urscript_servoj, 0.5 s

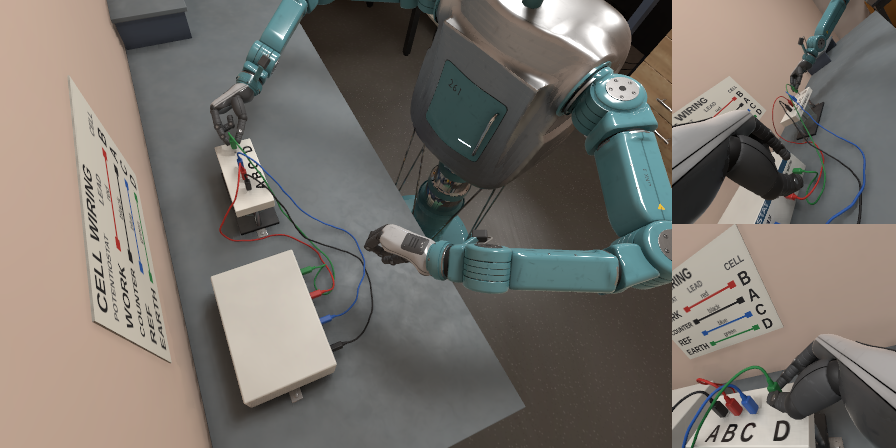R joints 81 59 -93 87 -120 5 -81, 644 -249 1028, 34 84 -42, 92 -39 -2, 1, tips 17 35 124, 16 57 125, 7 45 62. L joints 84 57 -80 93 119 -43 -44, 546 185 1046, 15 -31 -94, -42 84 -34, 13, tips 15 -27 125, 15 -66 125, 7 -44 74. Torso joints 329. Base. Camera 832 374 1711, -33 -38 -87, -81 58 6
servoj([1.4184, 1.0290, -1.6233, 1.5259, -2.0936, 0.0850, -1.4162]) # right
rq_move(252) # right
set_thumb([0.017, 0.035, 0.124]) # right
set_index([0.016, 0.057, 0.125]) # right
set_middle([0.007, 0.045, 0.062]) # right
servoj([1.4744, 0.9964, -1.3955, 1.6296, 2.0774, -0.7421, -0.7655]) # left
rq_move(221) # left
set_thumb([0.015, -0.027, 0.125]) # left
set_index([0.015, -0.066, 0.125]) # left
set_middle([0.007, -0.044, 0.074]) # left
set_torso([0.329])
set_base([0.000, 0.000, 0.0000])

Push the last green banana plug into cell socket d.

servoj([1.4172, 1.0282, -1.6251, 1.5247, -2.0935, 0.0850, -1.4167]) # right
rq_move(255) # right
set_thumb([0.018, 0.051, 0.118]) # right
set_index([0.019, 0.040, 0.119]) # right
set_base([0.000, 0.000, -0.0002])
